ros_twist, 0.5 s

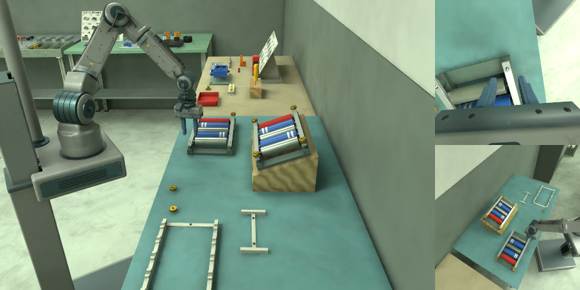R 499 21 945, 0 0 -100, -70 71 0, 38. Base. Camera -133 -1312 1637, 44 77 -46, 86 -51 -3

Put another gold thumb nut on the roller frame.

twist: {linear: {x: 0.000, y: 0.000, z: 0.000}, angular: {x: 0.00, y: 0.00, z: 0.00}}
gripper: {position: 0.038}
cmd_vel: {linear: {x: -0.186, y: 0.000}, angular: {z: 0.001}}
